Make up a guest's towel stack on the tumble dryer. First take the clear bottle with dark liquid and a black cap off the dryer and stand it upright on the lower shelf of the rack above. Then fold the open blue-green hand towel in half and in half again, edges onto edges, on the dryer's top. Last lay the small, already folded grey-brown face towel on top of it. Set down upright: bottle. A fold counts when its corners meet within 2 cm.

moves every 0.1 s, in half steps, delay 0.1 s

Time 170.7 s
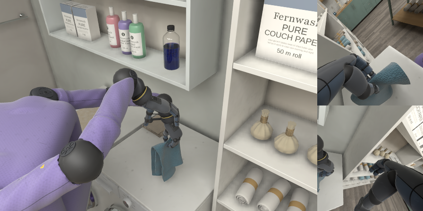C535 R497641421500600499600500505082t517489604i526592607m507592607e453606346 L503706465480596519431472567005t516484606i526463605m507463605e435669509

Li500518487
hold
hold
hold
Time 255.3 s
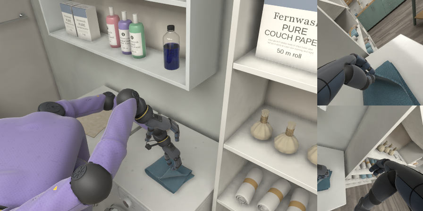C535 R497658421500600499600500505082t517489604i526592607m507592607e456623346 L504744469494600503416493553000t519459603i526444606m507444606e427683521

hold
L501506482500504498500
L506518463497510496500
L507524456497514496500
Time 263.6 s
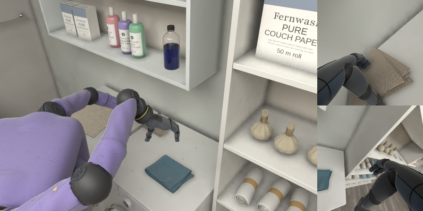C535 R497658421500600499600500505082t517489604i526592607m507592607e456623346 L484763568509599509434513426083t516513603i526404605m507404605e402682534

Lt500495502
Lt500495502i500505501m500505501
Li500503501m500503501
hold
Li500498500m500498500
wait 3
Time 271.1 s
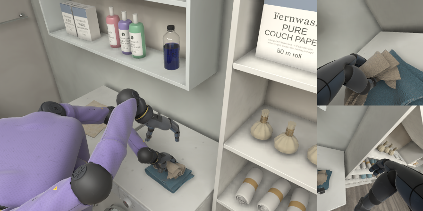C535 R497658421500600499600500505082t517489604i526592607m507592607e456623346 L499756476509599508431512429011t519467603i526441607m507441607e429698511

hold
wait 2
L490498489t501483493i500518493m500509497
L481498483t498509503i500495500m500489501
L478498479t498537502i500470499m500472500
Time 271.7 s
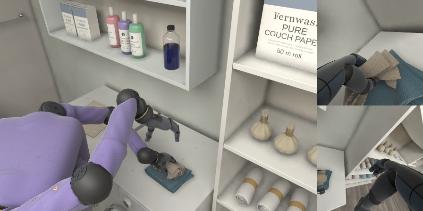C535 R497658421500600499600500505082t517489604i526592607m507592607e456623346 L499756475509599508431512429011t519468603i526441607m507441607e429698511

L478496477t498550497i500464497m500461495
L481494481t499548490i500463492m500463492
L485492484t500526492i500471489m500472490
L493494491t500509496i500488495m500491496
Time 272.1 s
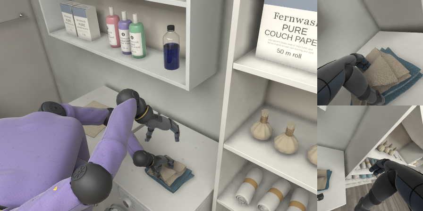C535 R497658421500600499600500505082t517489604i526592607m507592607e456623346 L494756471509599508431512429083t517511604i526406604m507406604e429699510

Lt501500500i500501500m500501500
Lm500506503
Lt500499500i500505502
L498492498
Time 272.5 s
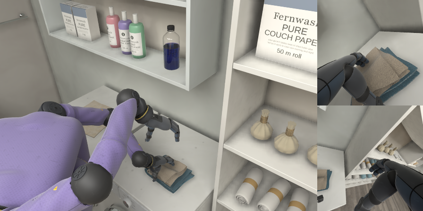C535 R497658421500600499600500505082t517489604i526592607m507592607e456623346 L493755470509599508431512429083t518520599i526397601m507397601e429699510

L498470498
L498444498
L496432501e510472513
L491432506502502500500e505468519
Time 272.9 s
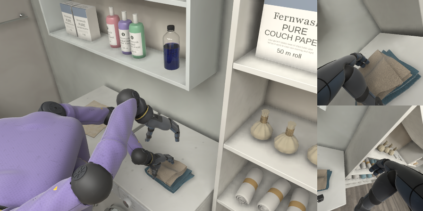C535 R497658421500600499600500505082t517489604i526592607m507592607e456623346 L493749470509599508431512429083t517520599i526399602m507399602e429698511

L477434520502508500500
L463436536502514500500
L449448551502522498500
L443460560502526498500
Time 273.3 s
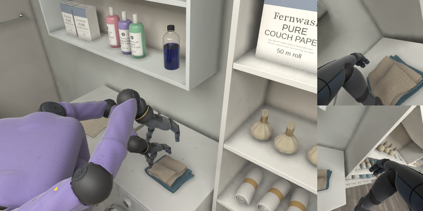C535 R497658421500600499600500505082t517489604i526592607m507592607e456623346 L489735474510599508427513433083t517520599i526399602m507399602e426690519

L437464563502526498500
L437464563502526498500
L437464563502526498500
L437466563500526498500
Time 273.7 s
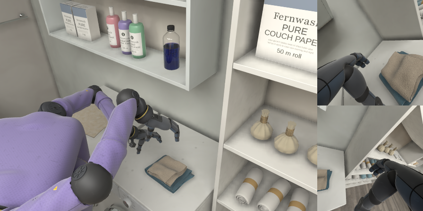C535 R497658421500600499600500505082t517489604i526592607m507592607e456623346 L476727489513599507415515450083t517520599i526399602m507399602e405677534

L437466565500526498500
L441466560501524496500
L463478534502516498500
L487490510
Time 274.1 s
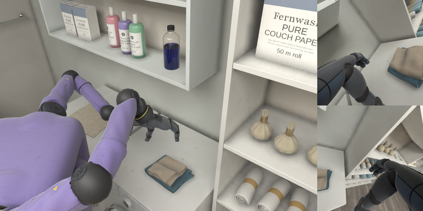C535 R496658421500600499600500505082t517489604i526592607m507592607e456623346 L463720503516599505407517467083t517520599i526399602m507399602e378658540

hold
L500498498
hold
hold
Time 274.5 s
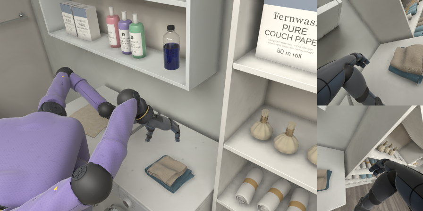C535 R497659421500600499600500505082t517489604i526592607m507592607e456624346 L462719504516599505406517470083t517520599i526399602m507399602e375655540

hold
hold
hold
hold
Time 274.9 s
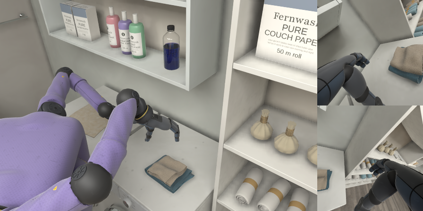C535 R497658421500600499600500505082t517489604i526592607m507592607e456623346 L461719504516599505406517470083t517520599i526399602m507399602e375655540

hold
hold
hold
hold
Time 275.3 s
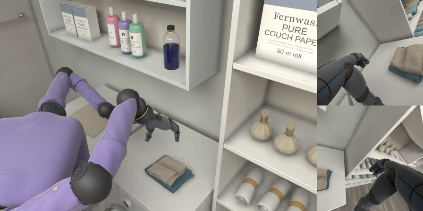C535 R497658421500600499600500505082t517489604i526592607m507592607e456623346 L461719504516599505406517470083t517520599i526399602m507399602e375655540

done
